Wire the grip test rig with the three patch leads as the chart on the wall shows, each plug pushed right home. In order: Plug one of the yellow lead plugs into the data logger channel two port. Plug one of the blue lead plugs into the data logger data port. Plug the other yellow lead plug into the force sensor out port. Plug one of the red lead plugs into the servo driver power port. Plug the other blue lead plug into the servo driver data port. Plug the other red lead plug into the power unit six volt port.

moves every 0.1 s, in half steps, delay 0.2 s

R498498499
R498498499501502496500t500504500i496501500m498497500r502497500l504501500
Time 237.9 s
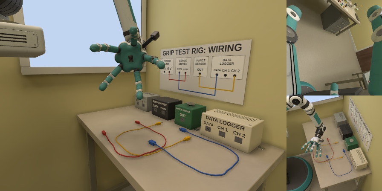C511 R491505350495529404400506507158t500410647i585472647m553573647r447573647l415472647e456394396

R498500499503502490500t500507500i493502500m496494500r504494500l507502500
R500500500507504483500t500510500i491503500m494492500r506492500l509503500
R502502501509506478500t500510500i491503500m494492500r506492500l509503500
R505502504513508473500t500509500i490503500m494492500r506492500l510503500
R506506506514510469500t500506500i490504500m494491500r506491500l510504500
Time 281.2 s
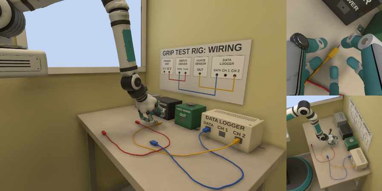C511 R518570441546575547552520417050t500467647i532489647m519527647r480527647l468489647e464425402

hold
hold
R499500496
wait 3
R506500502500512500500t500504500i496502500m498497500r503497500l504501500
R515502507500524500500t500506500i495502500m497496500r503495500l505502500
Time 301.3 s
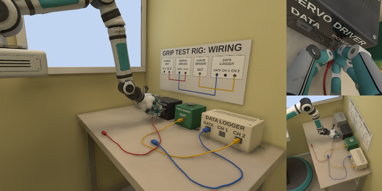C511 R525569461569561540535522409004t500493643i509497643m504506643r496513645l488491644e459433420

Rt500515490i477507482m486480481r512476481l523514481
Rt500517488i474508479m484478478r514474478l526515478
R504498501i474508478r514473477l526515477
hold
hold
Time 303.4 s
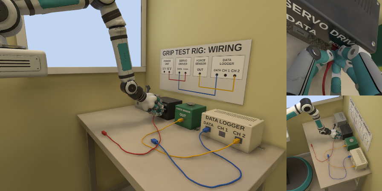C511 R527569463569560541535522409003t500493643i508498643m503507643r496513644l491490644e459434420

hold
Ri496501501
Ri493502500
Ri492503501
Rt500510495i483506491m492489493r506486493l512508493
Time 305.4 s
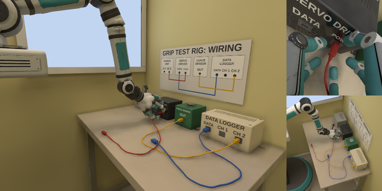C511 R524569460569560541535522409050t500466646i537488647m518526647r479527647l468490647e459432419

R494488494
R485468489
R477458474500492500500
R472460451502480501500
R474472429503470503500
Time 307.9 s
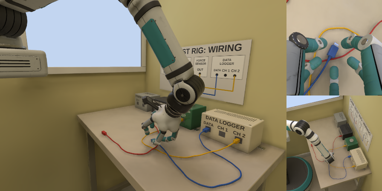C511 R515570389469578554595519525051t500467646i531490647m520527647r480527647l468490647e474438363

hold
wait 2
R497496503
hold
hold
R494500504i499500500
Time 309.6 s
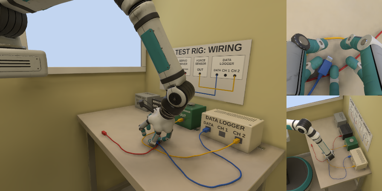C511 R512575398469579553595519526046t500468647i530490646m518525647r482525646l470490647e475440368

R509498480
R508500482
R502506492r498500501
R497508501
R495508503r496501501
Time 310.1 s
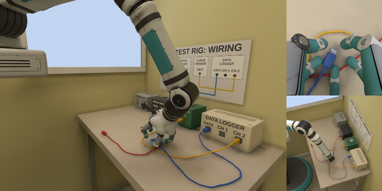C511 R514576394469579553595519526046t500468647i530490646m518525647r484525646l472489646e476442366

Rl497502501
R494506504502502501500r494502501l496502501
Rr493502502l495502501
Rr493503502
Rt500502500i499501500m499498500r496501502l497502502
R496506501t500506500i495502500m497496500r500497501l502503501
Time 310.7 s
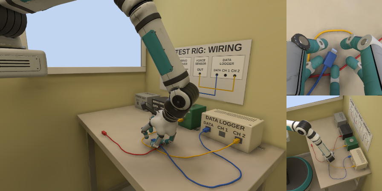C511 R514576395470579554595519525045t500469647i530490646m518525647r484524645l473489645e476442366

R496508501t500509500i492503500m495493500r502495501l506504501
R496508501t500511500i490503500m493491500r504492501l508505501
Rt500511500i489503500m493490500r504491501l509505501
R496504501t500506500i495501500m496495500r496501501l496501501
Rt500504500i495502500m497496500l494501500
R496502501t500503498i496501498m497496498r500493498l505505498
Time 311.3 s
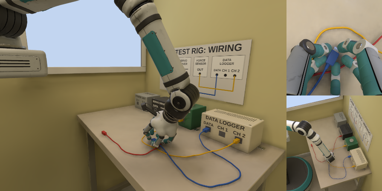C511 R514577394470579554595519525022t500482647i519494647m511515647r491519647l482490647e476443366

Rt500508496i490504494m493491494r505487495l512508495
R496494501t500513492i483506489m489485488r510480490l520510490
R494484504t500514491i481506487m488484486r511477486l523512485
R496474505t500508495i487504492m491488490r507481489l518513488
R497466503i489503493m492489491l515513489
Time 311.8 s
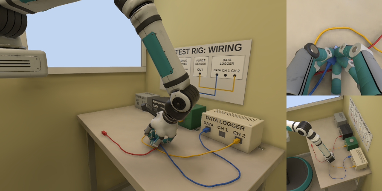C511 R514577394470579554595519525008t500491643i510497642m506508644r495516645l486489645e476442366

R498456499i490503494m493489492r505483491l513514491
R498454499t500506497l512514491
R498468499m493490493r505484491l512513491
Rt500505497i491502494m494490493l512513491
Rt500504497i492502495m494491494r504485492l511513492
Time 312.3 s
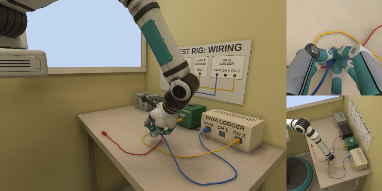C511 R514567395470579554595519525007t500491643i509498642m505508643r496516645l489488645e473435366

Rt500503498i493502496m495492495r503486493l510512493
Ri494501496m496493495r502487493l509512493
Ri494501497r502487494l509512494
R497494503502506501500t500502499i495501497l508512494
R496490505508516501500m496494496
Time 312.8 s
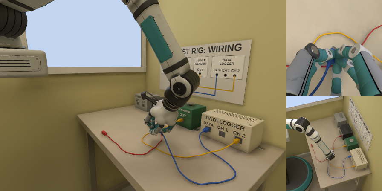C511 R514567395470578554595519525007t500491643i510497643m505508644r495516645l488488645e473435366

R493486515516528501500r502488494
R490486526522540503500
R487486540525550506500
R484488556527556509500m497495496
R482492568524560510500l508512494
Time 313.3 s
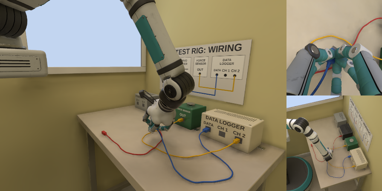C511 R513564400483570569598520504008t500491643i510497643m505508643r495516645l488488645e472432363

R479496577520562511500
R480496584513560511500
R480498588508554509500
R480500590502550507500m496494496
R479500592496544505500
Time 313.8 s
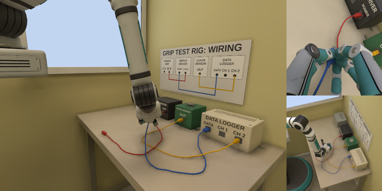C511 R510562419518557580585532458008t500491643i510497643m505508643r495516645l488488645e470428372

R481502593493538502500
R484504596490534497500
R483506598487534496500
R487506599487534494500
R492508598490534493500
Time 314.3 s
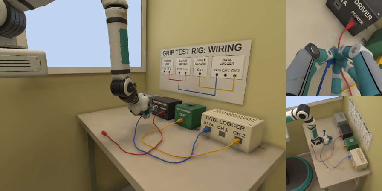C511 R506564444544562565563530429008t500491643i510497643m505508643r495516645l488488645e463424401

R498512592492532491500
R504514581494530492500
R510516562497526495500
R514514542501522496500
R512508523501514496500
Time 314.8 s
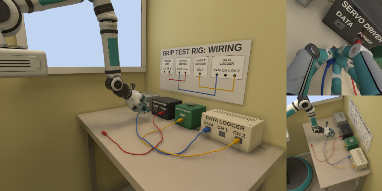C511 R506567467564563545541521411008t500491643i510497643m505508643r495516645l488488645e450429427

hold
hold
hold
hold
hold
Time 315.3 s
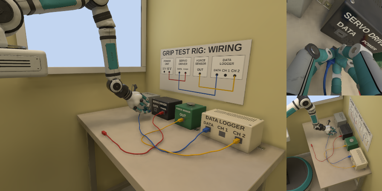C511 R508569471568561539534520408008t500491643i510497643m505508643r495516645l488488645e449431430

R501498496
R502498494
R502498494
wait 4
R510500503505496491500
R520500511512492481500
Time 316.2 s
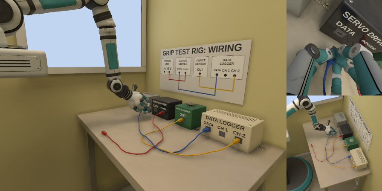C511 R508569470568561539534520408008t500491643i510497643m505508643r495516645l488488645e449431430

R523502514512490481500
R523500514509492486500
R518498510
R513498506
R511496506
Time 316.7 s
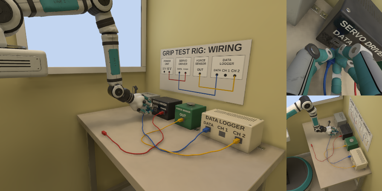C511 R513569474573549548543522412008t500491643i510497643m505508643r495516645l488488645e453438430

R509498505
R508498502
R508498502
hold
hold
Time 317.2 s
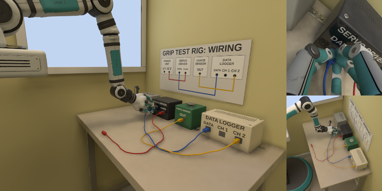C511 R515569475572550548543522412008t500491643i510497643m505508643r495516645l488488645e453439430

Rt500503498
Rt500505497i491503495m494491494r504485492l512513492
R507496504503500499500t500511493i484505488m490485487r509478485l519516485
R511496506t500512492i482506487m488483486r510476484l521516484
R515498507503500497500m489483485r510477484
R515500507i483505488
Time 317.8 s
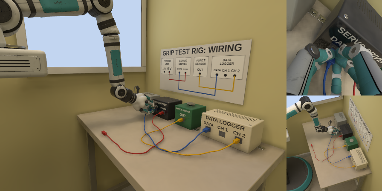C511 R516569476572549548543523413007t500491643i509498642m505508643r496516645l489488644e453439430

R518500510t500512492m489482485
R519500512503500497500t500512491i482505487m489482484r511476483l521517483
hold
Rm489481484
Rt500513491i481505486m488481483r511475482l522517482
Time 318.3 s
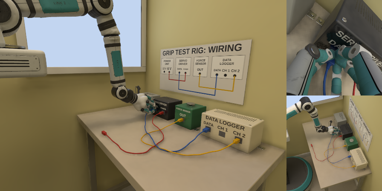C511 R517569477573547549543523413007t500491643i508498642m505508643r496516645l489488644e454441430

Rt500514491i480506485m487480483r512474481l523518481
Rt500514490i480506484m487480481r512474480l523518480
R509498505
R506498502i481505485m487480482l523518481
R501498498
R499498497r511474481
R495498496
hold
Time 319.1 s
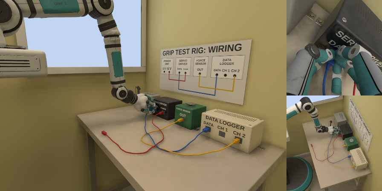C511 R517569477573547549543523413007t500492643i508498642m505508643r496515644l489488644e454441430

hold
R499498497t500510493i485504489m490485487r510481486l519511486
R501498498t500504498i495501497m496495496r503493496l507505496
Rt500499500i501500500m500501500r499500500l499500500
R499498497
R497498497t500499500m501501500r500500499
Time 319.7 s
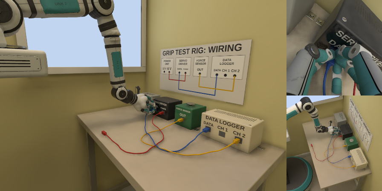C511 R517569477573547549543523413008t500491643i510498642m505509643r496517645l488487645e454441430

R494498494t500492501i506498501m505505501r495501500l495502500
R485496487t500487503i511496503m508509502r493505501l491500501
R480494483t500484503i515494503m509512502r490507501l488499501
Rt500485502i515494503m509512502r488509501l484502501
R496498494t500489501i511496502m507509501r491506501l489502501
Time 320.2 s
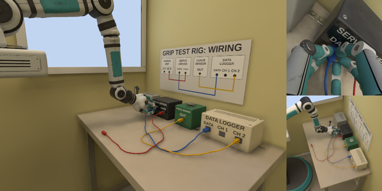C511 R514569475573547549543523413029t500478646i520494645m512517645r489522646l480487646e453439430

Rr495503501l493502501
hold
R499494497i502499500l499501500
R490478493
R480462483498498499500
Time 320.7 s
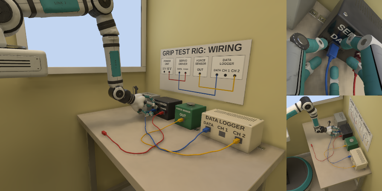C511 R514568474573547549543523413050t500467647i531490647m519526646r480527647l469489647e453439430

R463458463494486504500
R451464444493470510500
R440474426491460514500
R433486415490454518500
R430494410490450518500
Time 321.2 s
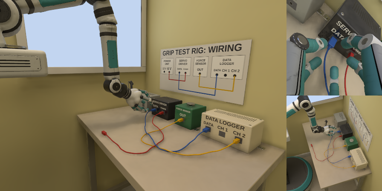C511 R503560464561553559557522421050t500467647i531490647m519526646r480527647l468490647e455425419

R431496409493450515500
R431498407494450513500
R431500409494450513500
R432504409495448509500
R432506409494446506500
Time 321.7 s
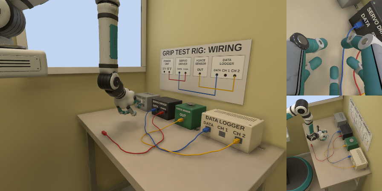C511 R484559441524564573583525450050t500467647i531490647m519526646r480527647l468490647e462418393

R434510412492442504500
R437512415492438499500
R443518421490434497500
R449522431489432494500
R459526445489438494500
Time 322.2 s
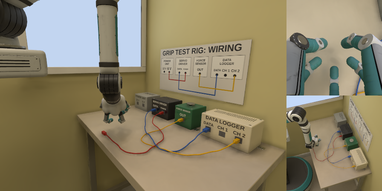C511 R467562418485569571597524498050t500467647i531490647m519526646r480527647l468490647e465418373

R470526461489444494500
R481526475491454495500
R490526486493466496500
R494518494496480499500
hold
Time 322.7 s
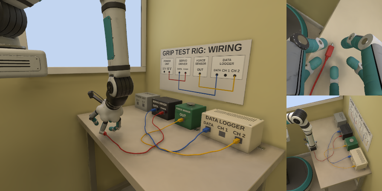C511 R459569408460575553590520539050t500467647i531490647m519526646r480527647l468490647e467422375

hold
hold
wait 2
R497500501
hold
hold
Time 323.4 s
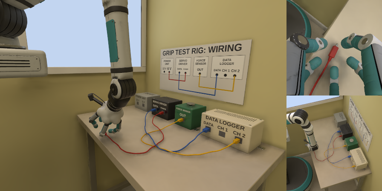C511 R459570408458575551588521542050t500467647i531490647m519526646r480527647l468490647e468423375

R497498501r501499499
R494502511t500504500i496501500m498497500r503496499l504501500
R491506522t500505500i495502500m497496500r503495500l505501500
R490512524r503496500
R492516518t500503499i495502498m497496498r503496498l505501498
R495520509t500509497i488504495m493490495r508490495l512504495
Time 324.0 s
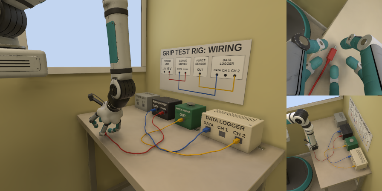C511 R458571411458575551588521542043t500471647i528491647m517524646r483524647l472491647e468424379

R497522501t500501500i498500500m499499500r501499500l501501500
R499518497t500504499i495502499m497496499r503496499l505502499
R498514499t500496502i506498503m504505503r496505503l494498503
R498508499t500497501m503504502r496505502
Rr494506503l493499503
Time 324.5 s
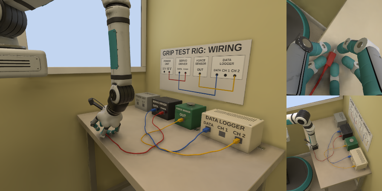C511 R457577413458575551588521542030t500476645i521493645m513518645r488519645l479493645e471429380

R498502499r493507504l491499504
Rr492508504l490499504
Rt500502500i498501500m499499500r494505503l493499503
Rt500505500i494502500m497496500r496504502l495500502
Rt500508500i491503500m495493500r496503502
Rt500510500i489503500m494491500
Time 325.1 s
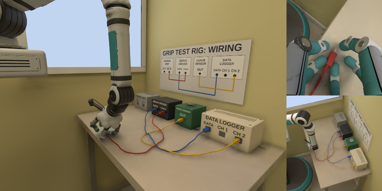C511 R457577413458575551588521542034t500474646i525492647m516522647r488519645l479492645e471429380

Rt500511500i489503499m493490500
Rt500505500i494502499m497495500
Rt500505500i495502499m496495499
Rt500502498i496502497m497496497r499499500l500501500
Rt500510494i486505491m491488490r506490495l511505495
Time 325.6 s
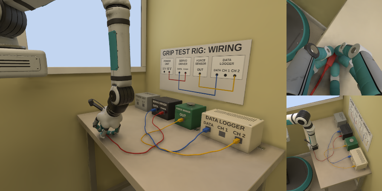C511 R457577413458575551588521542017t500486647i513496647m509512647r488519644l480492644e471429380

Rt500517488i476508481m485480481r512481487l521509487
R498502499t500517488i475508480m486479481r513479485l523509485
Rt500514490i477506482m488481483r510483487l519510487
Rt500515489i475507480m487479481r510481486l519512486
Rt500516487i474507478m486478479r511480484l519513484
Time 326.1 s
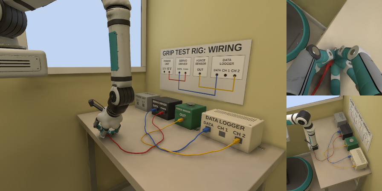C511 R457577413458575551588521542005t500493643i508499643m503508643r493514642l487491642e471429380

R499502497
hold
R501502496t500516488l520513484
hold
R499500497
R498494499
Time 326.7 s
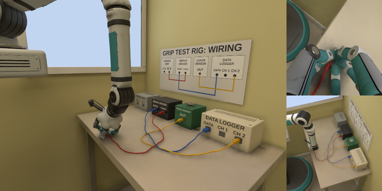C511 R458578413458575551588521542005t500493642i508499643m503508643r494514642l487491642e471430380

R497486501
R496476501
R496466501l519513485
R498458499
R500454500
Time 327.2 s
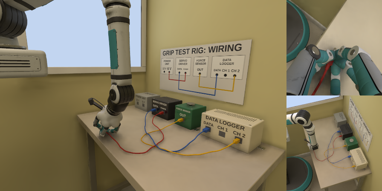C511 R457574413458575551588521542004t500493642i508499643m502508642r494514642l488490642e469425380

R498468499
hold
hold
hold
hold
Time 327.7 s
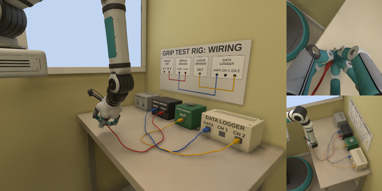C511 R457567413458575551588521542004t500493642i508499643m502508642r493514642l488490642e465419380

R499492502502510501500
R501486509501524503500
R505484523503538505500
R511486539504548506500
R516488562503556505500
